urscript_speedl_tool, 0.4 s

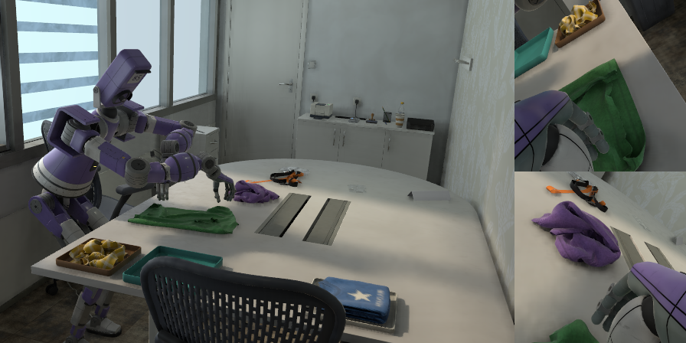R -113 713 2190, 4 100 5, 74 -6 67, 27, tips 15 26 124, 21 67 125, 4 68 125, -12 68 122. L -386 724 2214, 0 100 9, 4 -9 99, 26, tips 15 -26 124, 21 -67 125, 4 -68 125, -12 -68 121. Base. Camera 782, 1 26 97, 100 -6 0

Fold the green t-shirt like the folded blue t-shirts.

speedl(in_tool([0.023, 0.062, 0.027, -0.01, -0.01, -0.08]), a=5) # right
rq_move(183) # right
set_thumb([0.000, 0.000, 0.000]) # right
set_index([0.000, 0.000, 0.000]) # right
set_middle([0.000, 0.000, 0.000]) # right
set_ring([0.000, 0.000, 0.000]) # right
speedl(in_tool([0.003, 0.001, 0.013, 0.05, -0.02, 0.05]), a=5) # left
rq_move(184) # left
set_thumb([0.000, 0.000, 0.000]) # left
set_index([0.000, 0.000, 0.000]) # left
set_middle([0.000, 0.000, 0.000]) # left
set_ring([0.000, 0.000, 0.000]) # left
set_base([0.000, 0.000, 0.000])
